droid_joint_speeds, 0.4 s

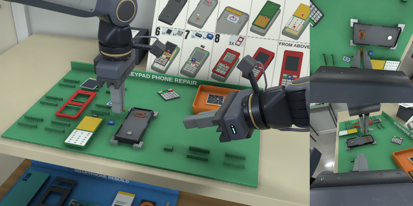R joints 3 53 30 80 25 55 80, 493 107 60, -21 86 -45, 97 24 0, 0. L joints 16 22 17 93 -29 68 -54, 470 284 37, 0 0 -100, -91 -41 0, 7. Torso joints 405. Camera -16 -212 468, 66 53 -52, 64 -77 2

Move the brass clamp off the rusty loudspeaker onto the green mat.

[0.00, 0.00, 0.00, 0.00, 0.00, 0.00, 0.00, 0.99, 0.03, 0.03, -0.02, 0.06, -0.02, -0.09, 0.00, 0.95, 0.000]
